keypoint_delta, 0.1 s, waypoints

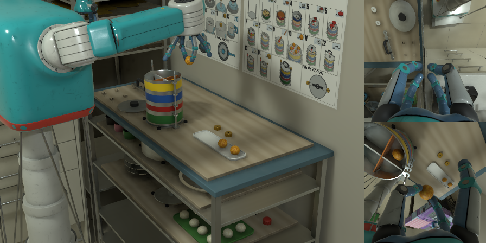R 12 479 1665, 3 99 -16, 49 -16 -86, 23, tips 0 -17 123, 81 0 119, 0 20 123, -88 0 116. L -367 448 1936, 0 100 1, -25 1 -97, 17, tips 0 15 123, 16 0 123, 0 -15 123, -15 0 123. Base. Camera 750, -1 39 92, 100 2 0

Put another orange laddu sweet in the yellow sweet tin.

R462501560498497483503504523t500506497i500500500m500490496r500500500 L499499499502501505499501496t500499499i500500501m500500500r500500500 B500500500
